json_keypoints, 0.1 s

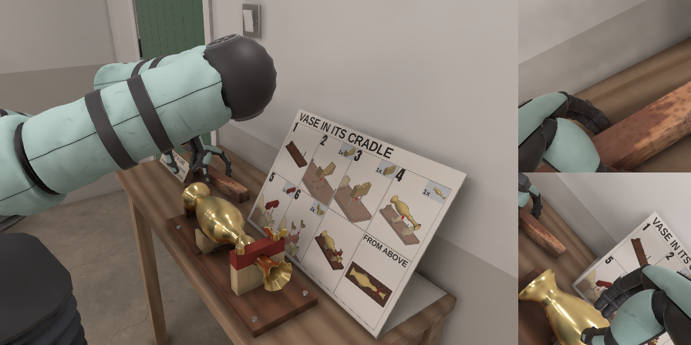R 440 -110 201, 0 0 -100, 97 -23 0, 22, tips 13 22 105, 17 57 106, 4 56 106. L 683 75 26, -7 -35 -93, -99 12 3, 55, tips 13 -5 104, 18 -73 105, 3 -73 105. Base. Camera 37 -696 522, 66 62 -44, 68 -73 0
{"right": {"points": [440.1, -110.3, 320.6, 419.3, -105.1, 200.6, 460.5, -115.0, 200.5], "thumb": [12.8, 21.8, 104.8], "index": [17.4, 57.0, 105.6], "middle": [3.8, 56.4, 105.5]}, "left": {"points": [691.7, 116.3, 138.5, 645.9, 79.0, 27.6, 720.1, 70.1, 25.1], "thumb": [13.0, -5.5, 104.1], "index": [18.1, -72.8, 105.2], "middle": [3.1, -73.0, 105.0]}, "base": [0.0, 0.0, 0.000]}

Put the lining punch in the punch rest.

{"right": {"points": [440.1, -110.4, 320.6, 419.4, -105.2, 200.7, 460.2, -115.0, 200.6], "thumb": [12.9, 21.4, 104.8]}, "left": {"points": [691.1, 116.3, 161.4, 645.4, 78.9, 50.5, 719.3, 70.0, 48.1], "thumb": [13.1, -5.8, 104.0], "middle": [3.1, -72.9, 105.0]}, "base": [-0.1, 0.1, 0.000]}
